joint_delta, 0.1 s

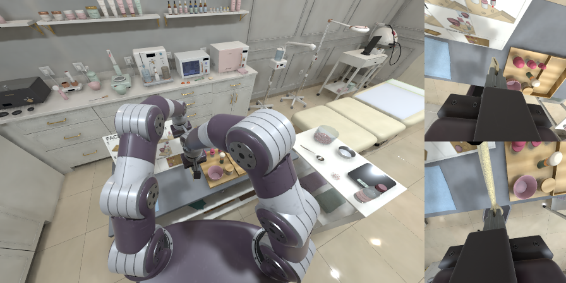R joints -43 23 4 109 -4 36 22, 366 87 235, 13 6 -99, 41 -91 0, 4. L joints -5 32 10 82 -3 52 31, 531 159 230, 6 3 -100, 40 -91 0, 4. Torso joints 788. Base. Head 0 48. Camera 19 8 803, 67 0 -74, 0 -100 0

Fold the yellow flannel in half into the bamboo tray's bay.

R499501500498500501500496 L501500500500500500500496 B519456498
